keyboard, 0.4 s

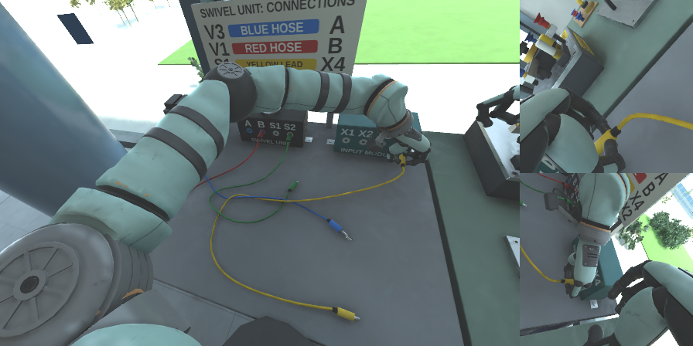R 369 273 273, 0 100 0, -43 0 90, 23, tips 14 15 91, 14 64 92, 6 37 62. L 295 416 349, 3 100 9, -96 0 26, 1, tips 14 -28 89, 16 -46 91, 6 -38 53. Base. Head 36 39. Camera 457, -10 75 65, 99 14 0

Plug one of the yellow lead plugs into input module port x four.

L> d5 w12 k1 q1 x1
